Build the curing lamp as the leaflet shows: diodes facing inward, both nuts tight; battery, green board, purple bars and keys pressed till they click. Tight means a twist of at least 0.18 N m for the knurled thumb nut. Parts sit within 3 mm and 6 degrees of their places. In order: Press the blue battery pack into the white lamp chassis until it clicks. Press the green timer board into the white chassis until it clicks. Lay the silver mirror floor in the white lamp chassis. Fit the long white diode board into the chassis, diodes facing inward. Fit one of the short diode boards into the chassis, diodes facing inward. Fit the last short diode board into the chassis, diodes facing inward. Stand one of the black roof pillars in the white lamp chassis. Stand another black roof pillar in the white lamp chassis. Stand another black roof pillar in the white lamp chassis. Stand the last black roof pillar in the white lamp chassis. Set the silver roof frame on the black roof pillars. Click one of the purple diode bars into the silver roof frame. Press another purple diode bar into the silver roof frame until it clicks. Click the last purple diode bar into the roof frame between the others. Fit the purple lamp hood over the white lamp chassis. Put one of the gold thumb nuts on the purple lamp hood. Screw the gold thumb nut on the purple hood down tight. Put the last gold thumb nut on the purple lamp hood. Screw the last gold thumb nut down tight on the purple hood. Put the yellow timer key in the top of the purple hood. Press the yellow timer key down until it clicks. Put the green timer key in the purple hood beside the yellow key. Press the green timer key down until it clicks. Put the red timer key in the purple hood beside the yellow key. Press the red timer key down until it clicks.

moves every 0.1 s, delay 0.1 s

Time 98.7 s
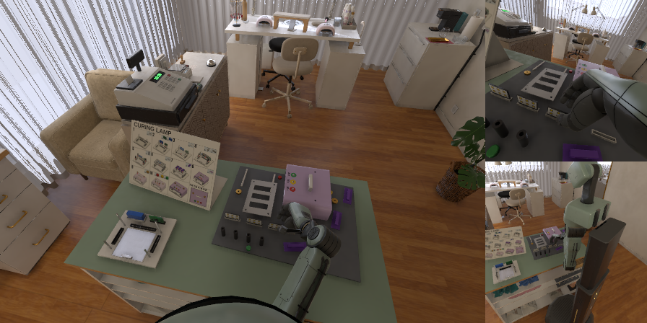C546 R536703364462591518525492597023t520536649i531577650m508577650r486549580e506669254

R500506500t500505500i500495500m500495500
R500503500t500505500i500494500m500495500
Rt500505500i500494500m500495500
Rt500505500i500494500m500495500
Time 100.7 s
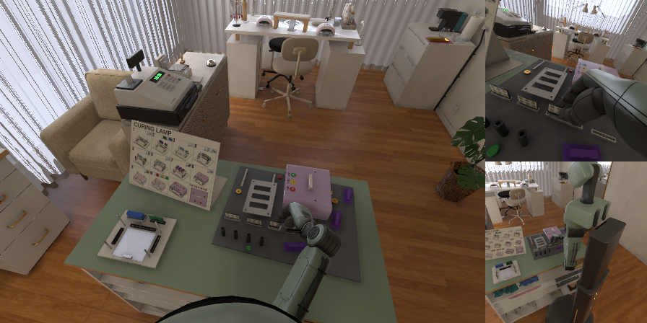C546 R536701364462591517525492597000t519547648i530565650m508565649r486550569e506669255

R500493500
R499486500
R494478500
R487471500
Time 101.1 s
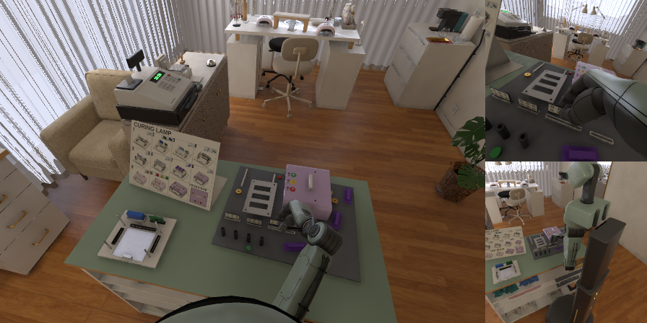C546 R535696364462591517525492597000t519547648i530565650m508565649r486551568e506669255

R475466500
R463464501
R452466501500499501500
R445470501r500501499
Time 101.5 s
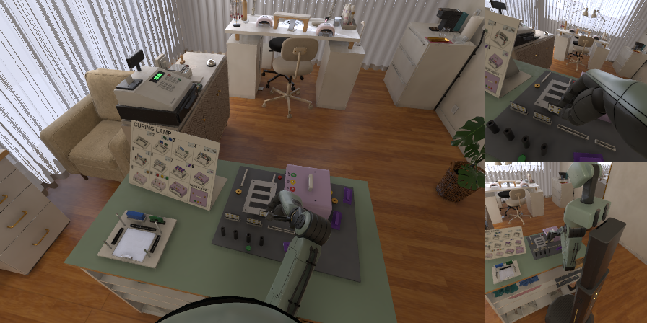C546 R520680364462591517525492597000t519547648i530565650m508565649r486551568e504669255

R442475500
R441478500
R440482501500499501500
R441485501
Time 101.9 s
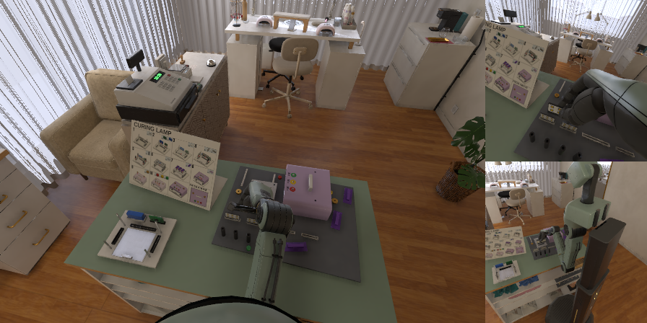C546 R494670364462591517524492597000t519547648i530565650m508565649r486552567e500669253

R441487501
R440489501501499501500
R440491501
R440493501500499501500
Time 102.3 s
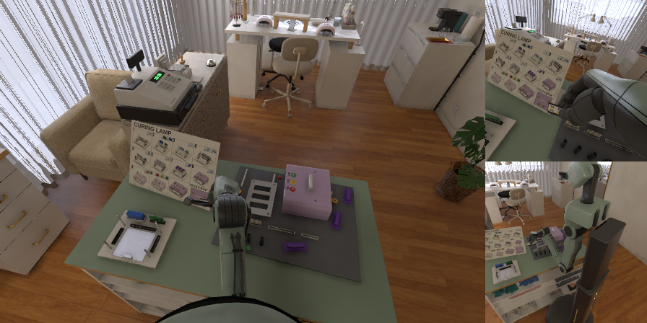C546 R467665365462591517524491597000t519547648i530565650m508565649r486552567e496669256

R439495501500498501500
R438496501
R437497500500499501500
R436499500
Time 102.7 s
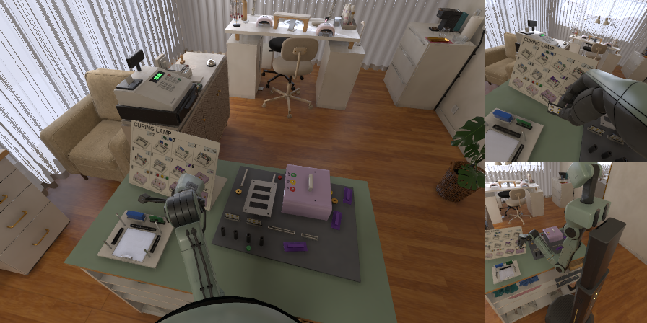C546 R440664365461591517522492597000t519547648i530565650m508565649r486552567e489667263

R439500501500499501500
R444500501
R452507501
R459517500
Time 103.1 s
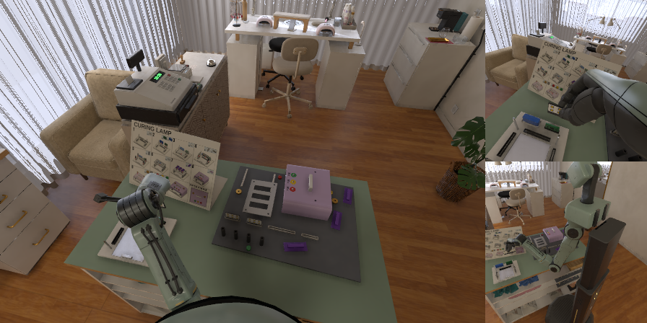C546 R415665365461591516522492597000t519547648i530565650m508565649r486552567e478665268

R467531500
R473544501
R481549501501499501500
R488547500
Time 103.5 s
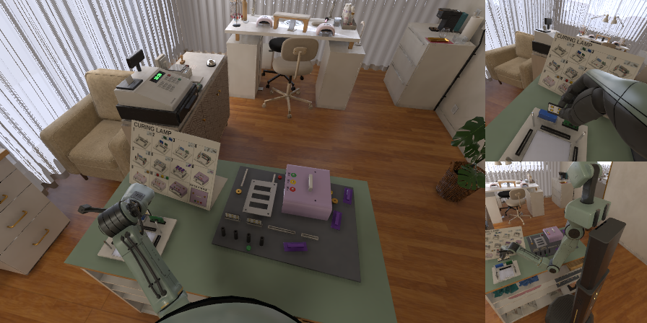C546 R402682365461591516521492597000t519547648i530565650m508565649r486552567e476665266

R495540500500500501500
R499533500
R501525500
R501517500
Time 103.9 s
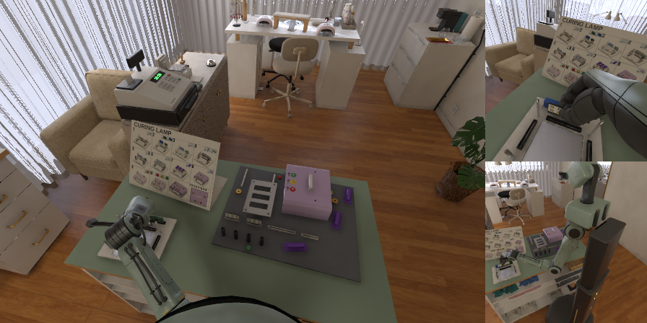C546 R400697365460590516521492597000t519547648i530565650m508565649r486552567e478666264

R501509500
hold
hold
hold
R501501499
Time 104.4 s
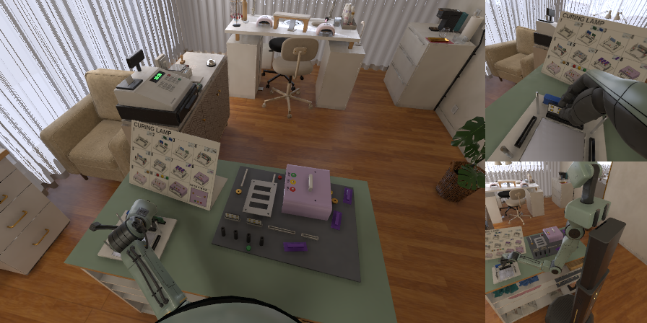C546 R400699365460590516521492597000t519547648i530565650m508565649r486552567e478666264

R501502499
R500503500
R500503500
R500504500
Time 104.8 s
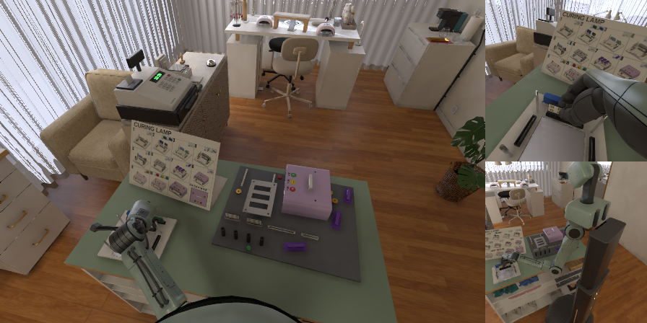C546 R400700365460590516521492597000t519547648i530565650m508565649r486552567e479666263

R500505500
R500505500
R501504500
R501505500
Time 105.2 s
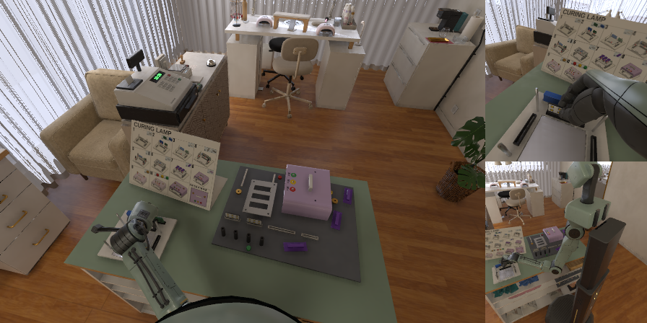C546 R400703365460590516521492597000t519547648i530565650m508565649r486552567e479666263

R500505500
hold
hold
hold
R500499500
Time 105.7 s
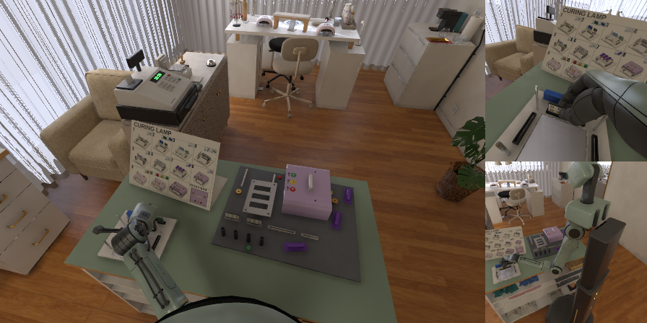C546 R400704365460590516521492597000t519547648i530565650m508565649r486552567e479666263

hold
hold
Ri499491496m500495498
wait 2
Rt501507498i499496499m500498499
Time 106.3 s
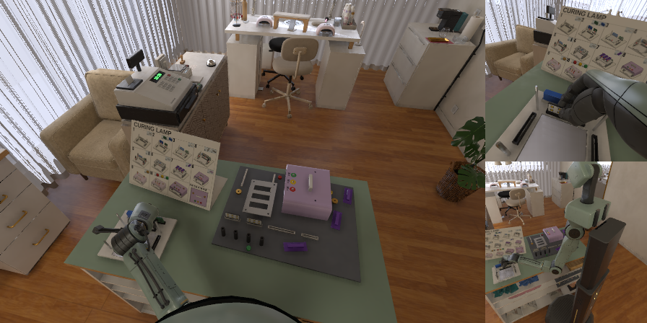C546 R400704365460590516521492597000t520547648i531565650m508565649r486552567e479666263

Rt499500500i499500500m499500500
Rt500499500i499501500m500501500
hold
Rt500500499i500501500m500501500
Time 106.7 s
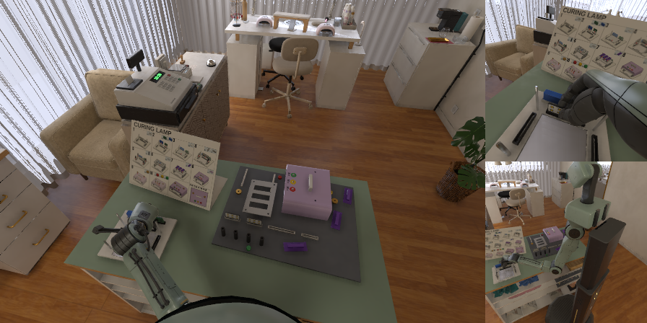C546 R400704365460590516521492597003t519545649i531566650m508566650r486552567e479666263

Rt500499500i500501500m500501500
Rt500495500i500506500m500505500r500500501
Rt500491500i500509500m500509500r500498506
Rt500489500i500511500m500512500r500497508
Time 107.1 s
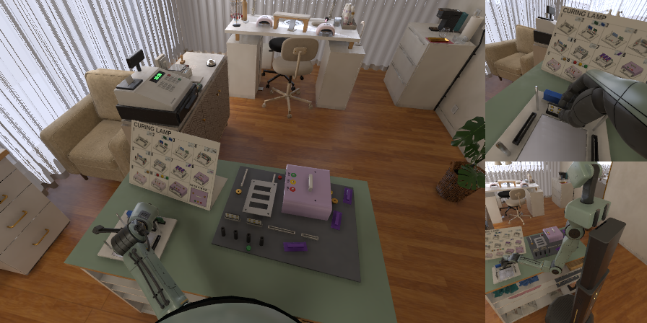C546 R400704365460590516521492597012t519541649i531571650m508571649r486551569e479666263

Rt500490500i500510500m500511500r500497508
Ri500508500r500499506
R501500500i500508500r500500504
Ri501508501r500500503
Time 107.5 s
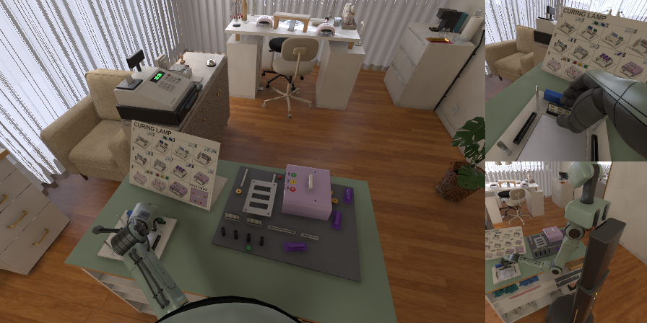C546 R400703365460590516521492597030t519531649i530578649m508582649r486548578e479666263

hold
Ri501507502
R500500501i501508502
hold
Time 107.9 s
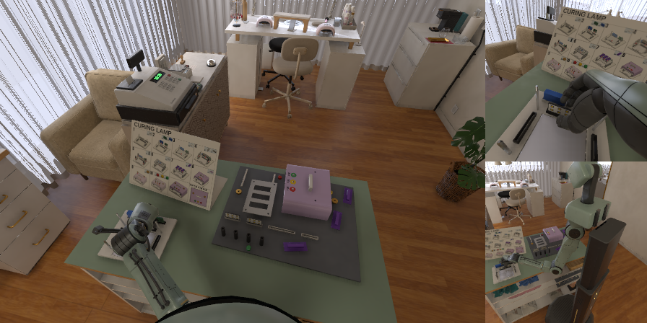C546 R400703365460590516521492597031t519531649i531580649m508582649r486548579e479666263

R500500502
R500496502i501508501
R500491502
R501484501i500507501
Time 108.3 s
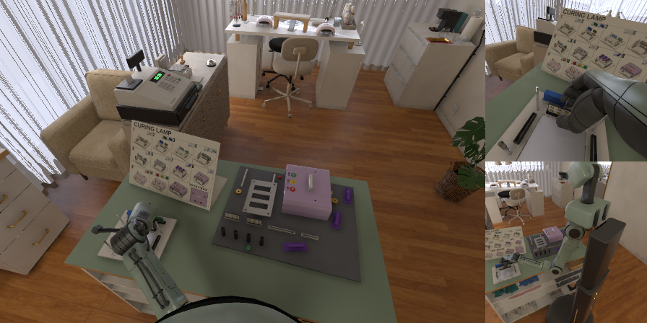C546 R400701365460590516521492597034t519531649i531586650m508582649r486548579e479666263

R502475501i500500501
R509470501500500499500i499495499
R521469501500500498500i500494499
R534472502499501496500
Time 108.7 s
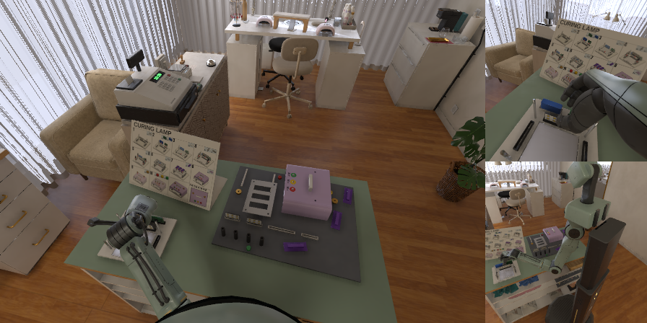C546 R405689365461591517521491597033t519531649i531583650m508582649r486548579e480666264

R546476502498501494500
R554480503498500494500
R557484504498500493500
R559489504498501493500
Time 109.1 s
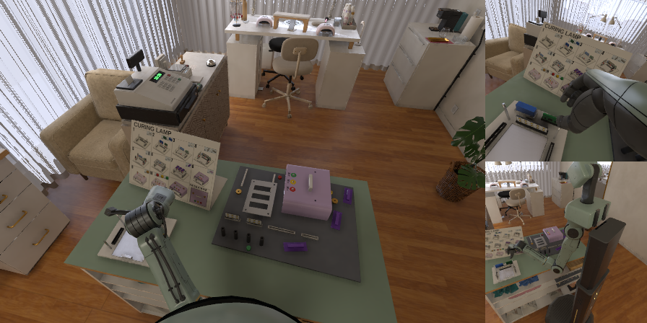C546 R427680366469594515521492597033t519531649i531582650m508582649r486548579e485667263

R560492504498501493500
R560495503498501492500
R560497503498501492500
R560500504498501492500
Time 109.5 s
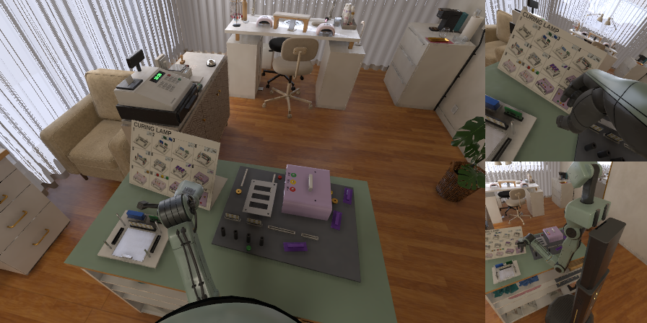C546 R454678368479597512522492597033t519531649i531582650m508582649r486548579e491668261

R560503504498501493500
R560505503498501493500
R560508503498500492500
R558511504498501492500
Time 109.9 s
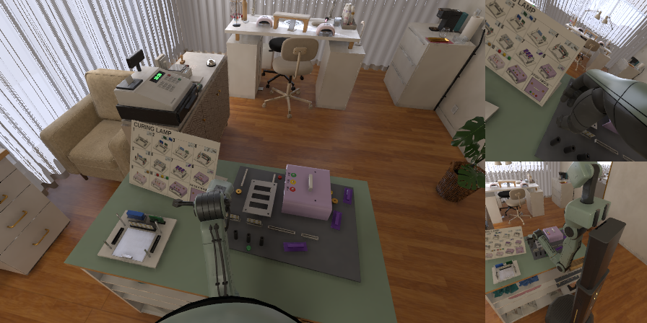C546 R481680369489599509521493598033t519531649i531582650m508582649r486548579e496668260

R555515503499501493500
R548518503499501494500
R541521502499501494500
R530522502
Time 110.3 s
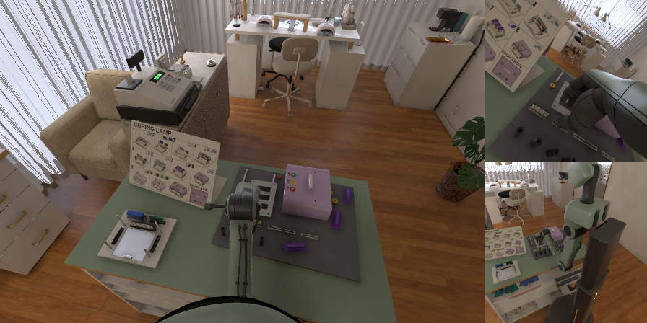C546 R503687371498600507521493597033t519531649i531582650m508582649r486548579e499669258

R519523501500500497500
R511520501
R504515500
R500509500500501499500
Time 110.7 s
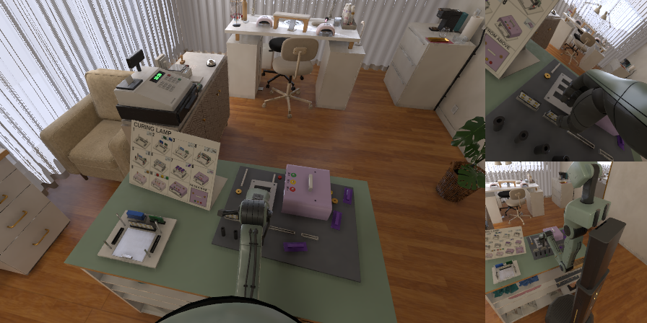C546 R509696371500600507521493598033t519531649i531582650m508582649r486548579e499669256

R499504500
hold
hold
R500507500t500501500i500499500m500499500
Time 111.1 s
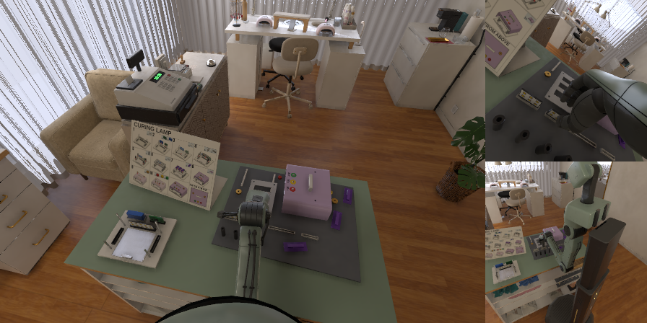C546 R509697371501600507522493597033t519531649i531582650m508582649r486548579e499669255

R499514500t500504500i500495500m500496500
R499516499
R500514500t500504500i500495500m500496500
R500511500t500504500i500495500m500496500
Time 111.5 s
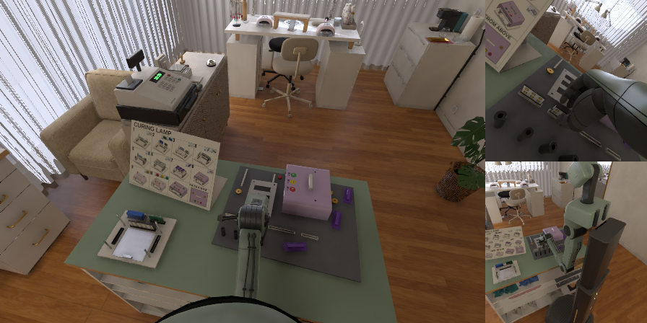C546 R509703371501600507522493597024t519534649i531577650m508578649r486548579e499669254

R500507500t500504500i500495500m500496500
Rt500504500i500495500m500496500
Rt500504500i500495500m500496500
Rt500504500i500495500m500496500
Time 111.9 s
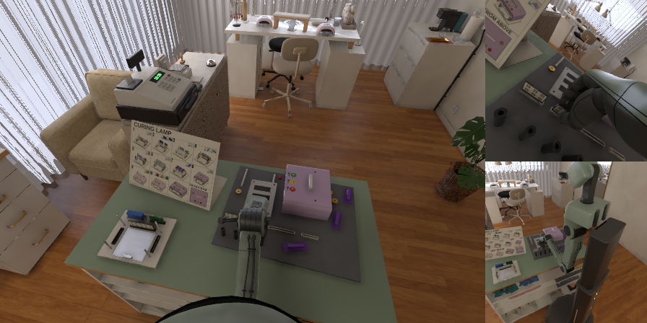C546 R509705371501600507522493597014t520539649i531571650m508573650r486548579e499669253

Rt500504500i500495500m500496500
Rt500504500i500495500m500496500
Rt500504500i499495500m500496500
Rt500504500i499495500m500496500
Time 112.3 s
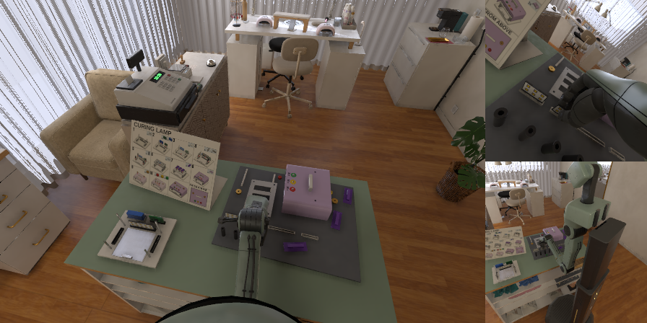C546 R509705371501600507522493597005t520544649i531566650m508568650r486548579e499669253

Rt500502500i500498500m500496500
R500498500t500499500i500499499m500496500
R500495500t500502499i500497499m501500500
R500491500t501509498i499494499m500499499r500500499
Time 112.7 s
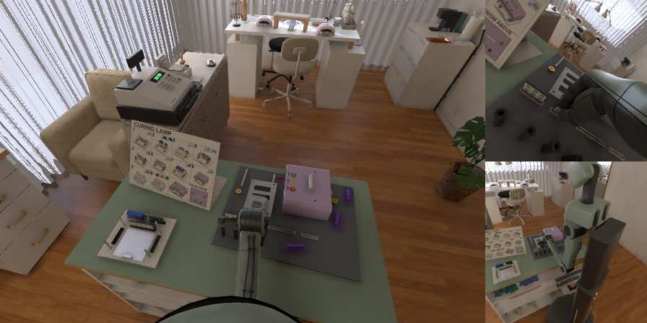C546 R509704371501600507522493597003t520543649i531564650m508564650r486548579e499669253

R500489500t501515496i498492498m500497498r500500496
R500493500t502517495i498491497m499494497
Rm499493496r500500496
Rt502516494i498491496m499492496r500500497
